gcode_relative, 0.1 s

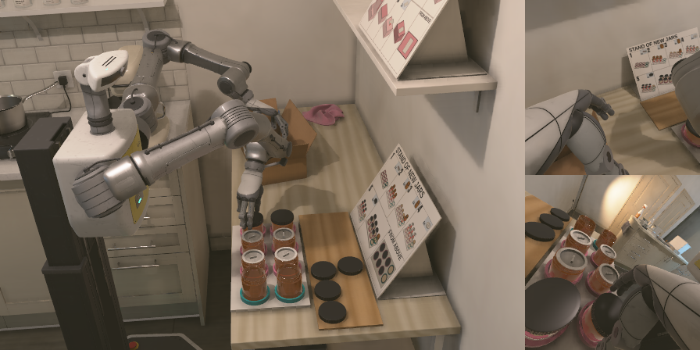R 443 103 78, -4 -3 -100, -34 -94 4, 87, tips 10 0 133, 26 102 136, 7 104 135, -11 43 71. L 500 361 227, 4 -34 -94, -99 -13 0, 94, tips 10 4 133, 26 -106 135, 7 -106 135, -11 -44 71. Base. Camera 539 -1391 1101, -3 86 -50, 100 1 -5

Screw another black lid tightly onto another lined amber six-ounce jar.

T1 G91 G1 X3.8 Y-4.1 Z10.4 A-0.1 B0.1 C1.0 S85.7
T2 G91 G1 X0.0 Y0.0 Z0.0 A0.0 B0.0 C0.0 S93.9
